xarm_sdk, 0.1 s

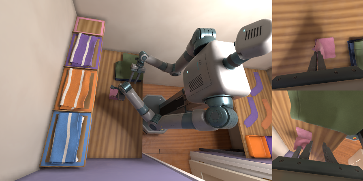R 428 -160 107, 23 56 -80, -96 1 -27, 44. L 557 -11 91, 18 -4 -98, 0 -100 4, 4. Base. Camera 584 338 1202, -16 -35 -92, -98 -1 17
right.set_servo_cartesian([428.1, -159.7, 106.8, -161.3, 32.6, -80.0])
right.set_gripper_position(295)
left.set_servo_cartesian([557.1, -11.1, 90.9, 177.6, -10.2, 0.2])
left.set_gripper_position(29)
base.move(0.0, 0.0, 0.0)

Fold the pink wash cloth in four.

right.set_servo_cartesian([428.1, -159.8, 106.7, -161.4, 32.6, -80.2])
left.set_servo_cartesian([557.1, -26.3, 85.9, 179.1, -9.6, -0.1])
left.set_gripper_position(37)
